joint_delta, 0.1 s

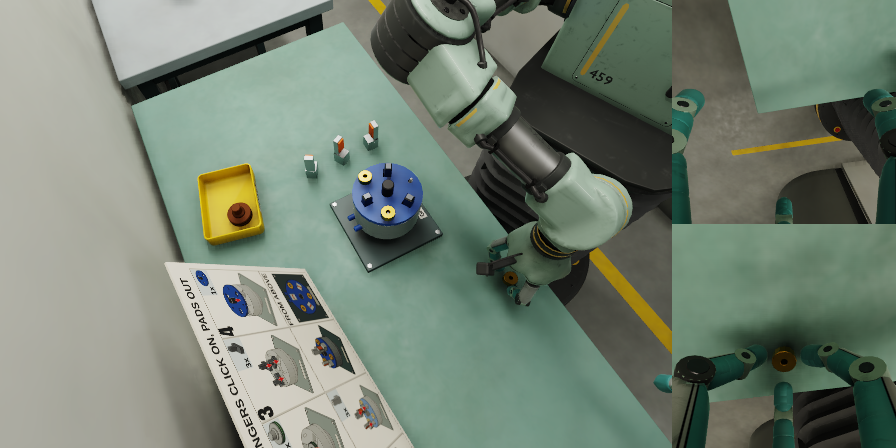R joints 108 3 -113 106 -100 76 45, 396 51 30, 0 0 -100, -86 -52 0, 35, tips 0 -26 147, 22 13 146, -22 12 147. L joints 121 49 -105 95 -111 120 -86, 487 305 217, 0 0 -100, 0 -100 0, 142, tips 0 82 147, 71 -41 147, -71 -41 147. Torso joints 280. Base. Camera 731 3 689, -28 -34 -90, -68 73 -6

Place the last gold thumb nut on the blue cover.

R486497490497487490509500t500500500i501501500m500500500 B500500500
